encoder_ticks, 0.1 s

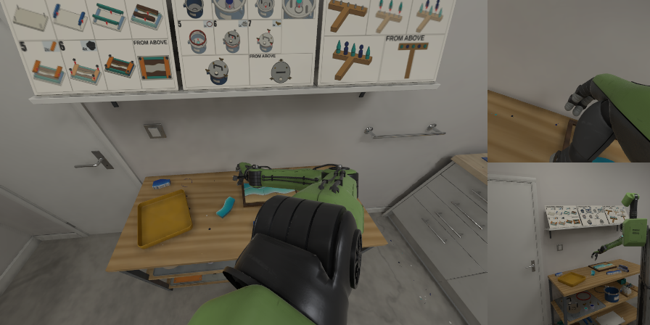R joints -28 59 100 -43 104, 409 -509 1018, 36 5 -93, 55 -82 17, 66, tips 15 7 125, 23 88 126, 7 87 125, -10 40 66. Torso joints 927. Base. Head -57 46. Camera 93 -68 1683, 38 -59 -72, -84 -54 0
1733,2714,3189,1563,3232,66,15,7,125,23,88,126,7,87,125,-10,40,66,927,0,0,2048,1396,2570

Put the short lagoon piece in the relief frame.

1781,2658,3167,1501,3246,66,15,6,125,23,88,126,7,87,125,-10,40,66,927,0,0,2048,1396,2570
